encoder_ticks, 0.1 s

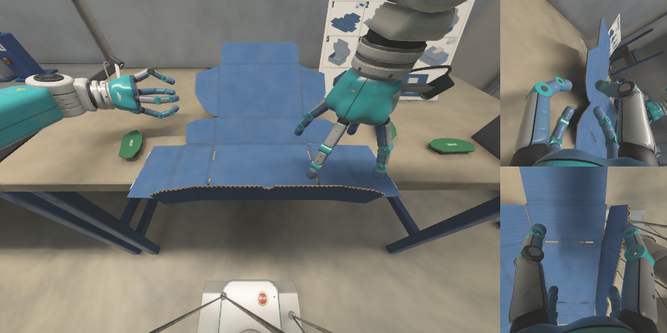R joints 72 45 -86 115 74 -76 -49, 364 -147 900, 0 0 -100, -72 70 -1, 126, tips 0 -73 123, 73 0 123, 0 72 123, -72 0 123. L joints 29 26 -14 57 -67 59 -81, 576 205 889, 43 -88 -21, 28 -9 96, 49, tips 0 31 123, 31 0 123, 0 -31 123, -31 0 123. Torso joints 515. Base. Head 0 50. Camera 153 0 1104, 64 0 -77, 0 -100 0
2863,2564,1071,3360,2887,1189,1485,126,0,-73,123,73,0,123,0,72,123,-72,0,123,2375,2348,1889,2697,1284,2717,1131,49,0,31,123,31,0,123,0,-31,123,-31,0,123,515,0,0,2048,2048,2618

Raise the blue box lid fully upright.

2851,2626,1071,3353,2898,1206,1421,126,0,-72,123,72,0,123,0,72,123,-72,0,123,2383,2340,1887,2687,1281,2707,1130,50,0,32,123,32,0,123,0,-32,124,-31,0,123,515,0,0,2048,2048,2617
